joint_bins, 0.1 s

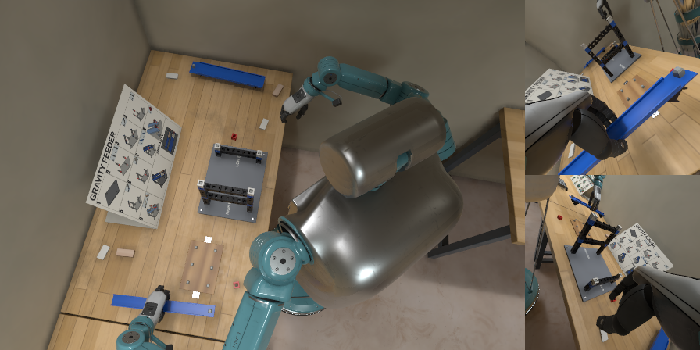R joints 39 42 -42 112 73 -73 -27, 410 -139 210, 0 0 -100, 25 97 0, 21, tips 15 22 125, 15 73 125, 6 43 74. L joints 118 132 -133 92 113 -61 -91, 156 547 117, 0 0 -100, -74 67 0, 30, tips 15 -24 124, 22 -68 125, 4 -69 125. Torso joints 384. Base. Camera -2 355 1282, 26 -25 -93, -59 -81 5

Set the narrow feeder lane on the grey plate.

128 128 128 128 128 128 128 58 128 128 128 128 128 128 128 128 128 127 130 133 136 123 133 145 40 128 128 128 128 128 128 128 128 128 129 128 128 128
